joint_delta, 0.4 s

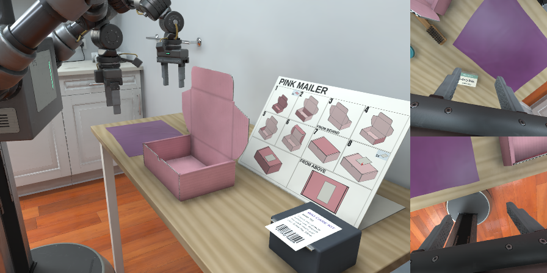R joints 129 15 -98 132 -65 30 14, 351 -88 176, 0 0 -100, 30 -96 0, 98. L joints 130 2 -120 81 -69 43 -147, 551 65 215, 0 0 -100, -72 70 0, 63. Torso joints 604. Base. Camera 473 -1099 425, 15 93 -34, 99 -16 0

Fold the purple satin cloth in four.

R485491491493499482496495 L476507522502480471670491 B500500500
